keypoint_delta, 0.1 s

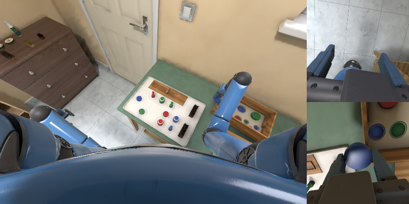R 438 684 376, 3 100 7, 83 2 -55, 57. L -545 699 228, -24 96 17, 57 0 82, 94. Base. Camera 817, 0 89 46, 100 0 0

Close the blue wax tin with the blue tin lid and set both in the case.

R564500504506502484489500494 L500500500500500500501500500 B500500500
